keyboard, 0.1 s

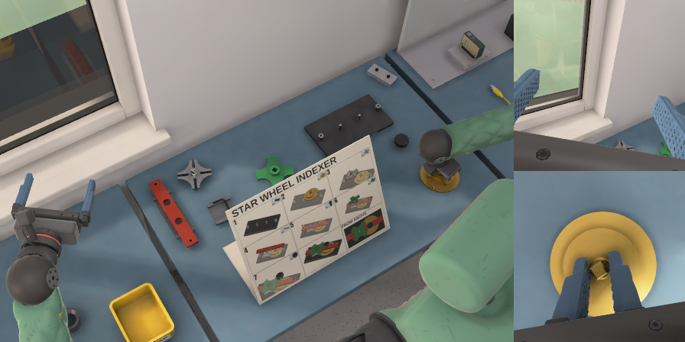R 507 1614 1041, 31 92 24, 62 0 -79, 20. L -395 1110 689, 6 7 100, 99 10 -7, 110. Base. Camera 1647, -1 84 54, 100 1 0

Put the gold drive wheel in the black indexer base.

R> r3 x19
